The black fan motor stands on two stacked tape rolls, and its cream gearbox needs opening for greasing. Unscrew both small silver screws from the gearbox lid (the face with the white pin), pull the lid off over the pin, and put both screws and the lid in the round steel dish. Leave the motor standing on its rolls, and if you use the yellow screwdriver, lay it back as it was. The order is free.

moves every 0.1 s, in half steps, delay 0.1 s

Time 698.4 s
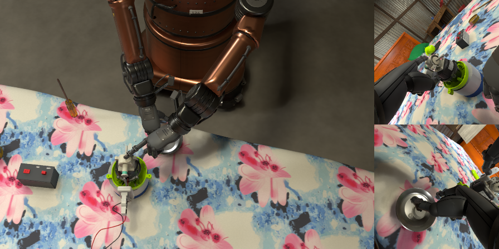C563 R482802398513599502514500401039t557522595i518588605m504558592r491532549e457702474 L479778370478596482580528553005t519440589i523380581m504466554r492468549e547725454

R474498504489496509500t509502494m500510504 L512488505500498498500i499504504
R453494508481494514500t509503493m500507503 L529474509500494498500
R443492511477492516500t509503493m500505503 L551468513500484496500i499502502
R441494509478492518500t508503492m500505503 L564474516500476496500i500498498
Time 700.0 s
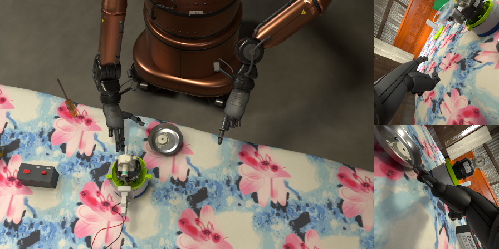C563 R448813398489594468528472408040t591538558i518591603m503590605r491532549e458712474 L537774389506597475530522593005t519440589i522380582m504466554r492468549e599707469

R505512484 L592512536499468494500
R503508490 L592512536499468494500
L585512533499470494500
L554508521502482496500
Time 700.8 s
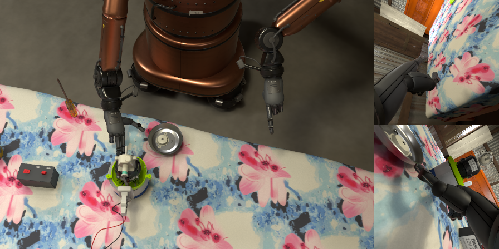C563 R449816394489594468528472408039t590539556i518591603m503590605r491532549e458717474 L564778401519596479499521598005t519440589i522380582m504466554r492468549e611708480

R499506486498486498500
R494508476500476498500
R492504483500484500500
R497502494
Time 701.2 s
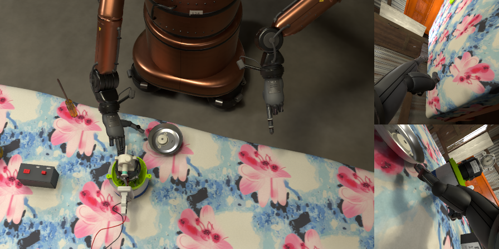C563 R449817391493594466537471412039t590539556i518591603m503590605r491532549e453722476 L564778401519596479500521598005t519440589i522380582m504466554r492468549e611708480

hold
hold
hold
R502498498
R501498494
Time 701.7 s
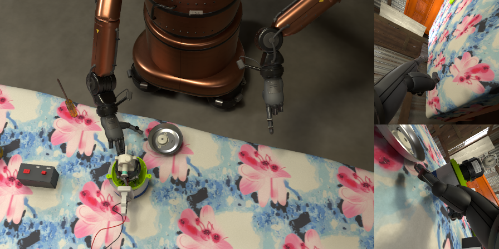C563 R449817391493594466539471413039t590539556i518591603m503590605r491532549e452724476 L564778401519596479500521598005t519440589i522380582m504466554r492468549e611708480

R503498492
R503500492
R503500492
R503500494
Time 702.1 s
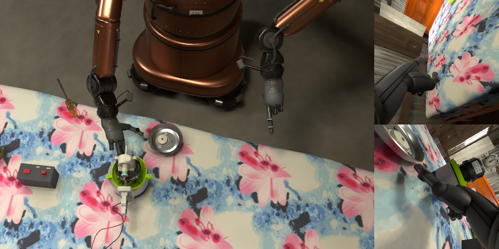C563 R449817389494594466539471413039t590539556i518591603m503590605r491532549e452726476 L564778401519596479500521598005t519440589i522380582m504466554r492468549e611708480

R500498502i500502499
Ri500504498
Ri500503499m500501500
Ri500502499
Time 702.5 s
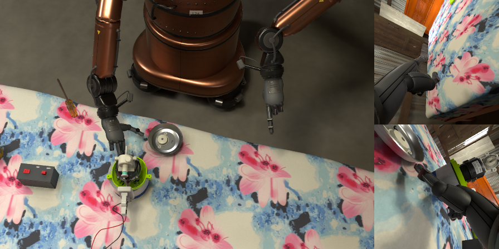C563 R449817389494594466539471413038t590539556i518590604m503589605r491532549e452726477 L564778401519596479500521598005t519440589i522380582m504466554r492468549e611708480

hold
Ri501500500
Ri500499500
R500498498
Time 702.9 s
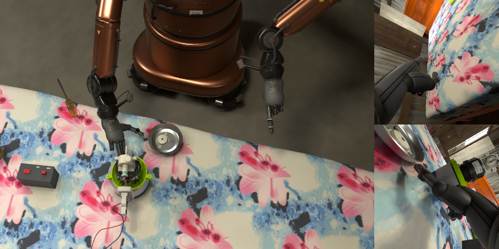C563 R449817389494594466539471413039t590539556i518592603m503590605r491532549e452726477 L564778401519596479500521598005t519440589i522380582m504466554r492468549e611708480

R502498496
R501500494
R503500494i500498501
R503500494i499493503
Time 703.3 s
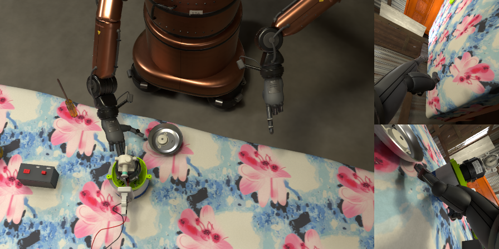C563 R449817388493594466539471412038t590539556i518590603m503589605r491532549e452727477 L564778401519596479500521598005t519440589i522380582m504466554r492468549e611708480

R505498493i500493503m500502499
R503498494i500493502
R503500494i500504499m500504499
R504500496i500509497m500507498
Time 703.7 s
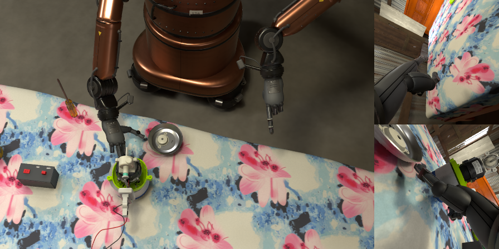C563 R450817387494594466539471413033t590539556i518582606m503588605r491532549e453728477 L564778401519596479500521598005t519440589i522380582m504466554r492468549e611708480

Ri501516493m500508498
Ri501514494m501508499
Ri501513494m501505500
Ri501511494m501498501
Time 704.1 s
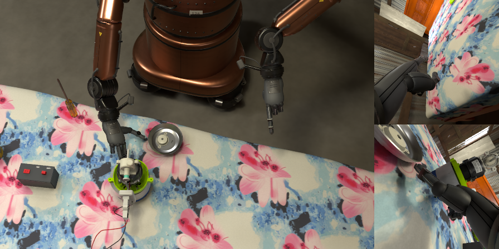C563 R450817386494594466539471412043t590539556i518594602m504596604r491532549e453729477 L564778401519596479500521598005t519440589i522380582m504466554r492468549e611708480

Ri501505497m500494501
Ri500499500
Ri500497501m499496501
R500500500i500498501
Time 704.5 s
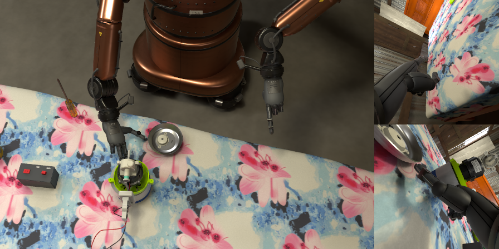C563 R450817386494594466539471413042t590539556i519597600m504591605r491532549e453729477 L564778401519596479500521598005t519440589i522380582m504466554r492468549e611708480

R498506502i500499501
R498508504
R498508504
R500508502
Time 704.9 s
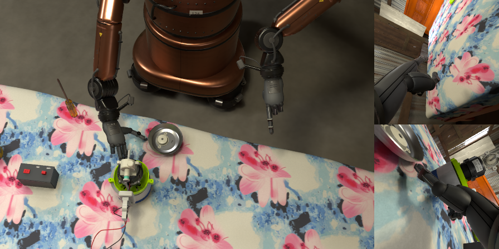C563 R450818386494594466539471413041t590539556i518596601m503589606r491532549e453730478 L564778401519596479500521598005t519440589i522380582m504466554r492468549e611708480

R500506500
R498506500
R498506500
R500506500
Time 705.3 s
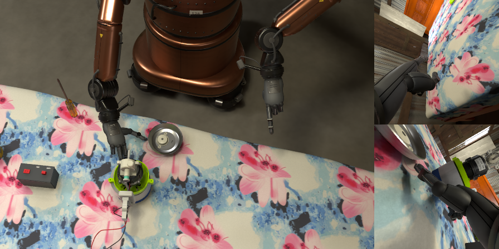C563 R450820387494594466539471413041t590539556i518596601m503590605r491532549e453732478 L564778401519596479500521598005t519440589i522380582m504466554r492468549e611708480

R500498502m501500499
Rm501499499
hold
Rm500500501
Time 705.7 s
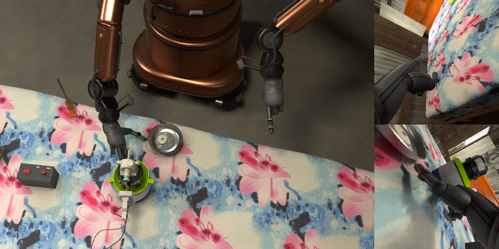C563 R450820387494594466539471413041t590539556i518596601m504589604r491532549e452732478 L564778401519596479500521598005t519440589i522380582m504466554r492468549e611708480

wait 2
Ri500497501
Rm499500500
Ri499497501
Ri499498501
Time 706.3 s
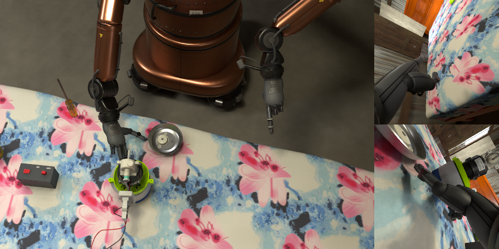C563 R450820387494594466539471413040t590539556i518593602m503590606r491532549e453732478 L564778401519596479500521598005t519440589i522380582m504466554r492468549e611708480

hold
Ri500499501
hold
hold
